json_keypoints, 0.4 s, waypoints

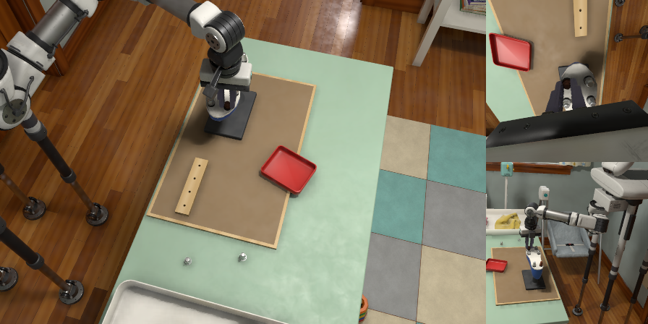R 733 128 182, 0 0 -100, -100 0 0, 15. Camera 865 -550 1051, -7 51 -86, 99 14 0
{"arm": {"points": [732.8, 128.0, 301.5, 750.3, 127.8, 181.5, 715.5, 127.8, 181.5]}}

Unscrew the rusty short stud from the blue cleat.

{"arm": {"points": [732.8, 128.2, 302.4, 756.9, 134.0, 182.4, 708.5, 121.9, 182.4]}}
